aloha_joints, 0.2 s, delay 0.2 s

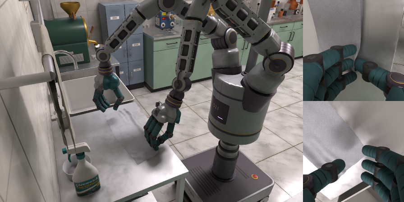R joints -11 55 -34 81 11 47 21, 778 -327 944, -1 0 -100, 79 -61 -1, 38, tips 0 -35 232, 37 32 234, 0 32 235, -37 31 235. L joints -50 61 -45 126 -37 -16 62, 649 65 902, 42 1 -91, -91 -1 -42, 0, tips 0 16 230, 37 -5 233, 0 -11 235, -37 -3 232. Torso joints 176. Camera 1034 856 1695, -36 -78 -52, -91 42 0
[-0.878, 1.059, -0.787, 2.199, -0.641, -0.273, 1.084, 0.00, 0.000, 0.016, 0.230, 0.037, -0.005, 0.233, 0.000, -0.011, 0.235, -0.037, -0.003, 0.232, -0.191, 0.956, -0.602, 1.412, 0.186, 0.814, 0.366, 0.19, 0.000, -0.035, 0.232, 0.037, 0.032, 0.234, 0.000, 0.032, 0.235, -0.037, 0.031, 0.235, 0.176]

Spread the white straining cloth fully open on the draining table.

[-0.878, 1.059, -0.787, 2.199, -0.641, -0.273, 1.084, 0.00, 0.000, 0.011, 0.228, 0.037, -0.005, 0.233, 0.000, -0.004, 0.232, -0.037, -0.003, 0.233, -0.167, 0.995, -0.587, 1.397, 0.195, 0.786, 0.362, 0.19, 0.000, -0.035, 0.232, 0.037, 0.032, 0.234, 0.000, 0.032, 0.234, -0.037, 0.032, 0.235, 0.176]
